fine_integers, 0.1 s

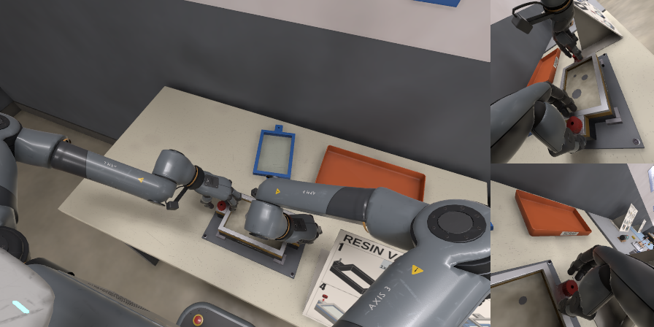R 443 -172 944, 0 0 -100, 55 -83 0, 46, tips 16 15 124, 26 78 125, 6 77 124, -13 40 64. L 444 63 942, 0 0 -100, -40 92 0, 45, tips 17 -16 123, 26 -77 125, 6 -78 124, -13 -40 63. Base. Camera 156 -164 1699, 50 24 -83, 39 -92 -3
44344,-17175,94352,-30051,-9101,-42,4595,1650,1504,12367,2634,7767,12471,560,7731,12438,-1315,4002,6361,44361,6307,94245,-6346,30768,56,4524,1698,-1578,12337,2631,-7738,12480,560,-7767,12447,-1315,-3998,6345,0,0,0

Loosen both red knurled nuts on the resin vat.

44241,-17365,94337,-30962,-5236,-43,4594,1641,1548,12325,2626,7891,12473,560,7773,12436,-1333,4015,6576,44488,6396,94330,-2549,31309,56,4636,1709,-1535,12337,2619,-7752,12478,560,-7814,12442,-1333,-4004,6561,-3,0,-6
